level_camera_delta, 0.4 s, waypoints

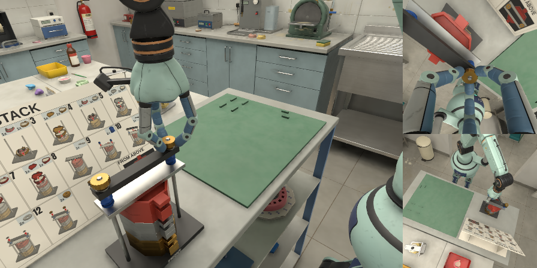R -75 250 382, 1 100 0, 51 0 86, 22, tips 0 -19 146, 17 8 146, -17 9 146. Base. Camera 476, -3 53 84, 100 5 0

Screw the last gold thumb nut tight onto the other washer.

R500500500500504501485t500519490i478491488m520483486 B500500500
